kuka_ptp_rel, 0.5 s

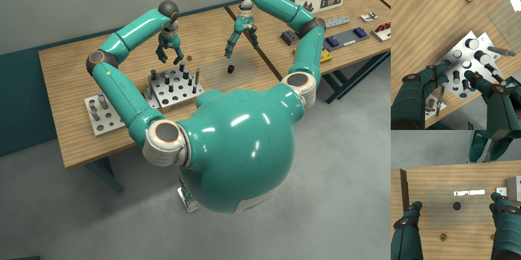R joints 74 68 -48 102 110 -115 -34, 372 -273 1047, -34 1 -94, 2 100 0, 126, tips 0 -75 146, 12 74 147, -12 74 147. L joints 92 38 -65 91 -88 97 -63, 457 42 1017, 0 -1 -100, -71 -70 0, 31, tips 0 25 145, 12 -24 146, -12 -24 147. Torso joints 486. Base. Camera -211 302 1771, 37 -26 -89, -43 -90 8

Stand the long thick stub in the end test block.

L: PTP_REL {A1 -5.77, A2 17.88, A3 3.87, A4 11.66, A5 2.97, A6 0.75, A7 -6.52}
L: GRIP(31.8)
